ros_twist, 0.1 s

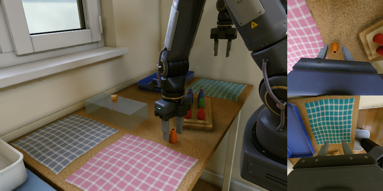R 442 -330 191, 0 0 -100, -99 -14 0, 45. L 357 194 30, 0 0 -100, -18 -98 0, 48. Base. Camera 24 669 397, 64 -67 -37, -73 -68 -4

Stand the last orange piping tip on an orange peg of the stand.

right_twist: {linear: {x: 0.000, y: 0.000, z: 0.000}, angular: {x: 0.00, y: 0.00, z: 0.00}}
right_gripper: {position: 0.045}
left_twist: {linear: {x: 0.001, y: 0.001, z: -0.035}, angular: {x: 0.00, y: 0.00, z: 0.00}}
left_gripper: {position: 0.048}
cmd_vel: {linear: {x: 0.000, y: 0.000}, angular: {z: 0.00}}
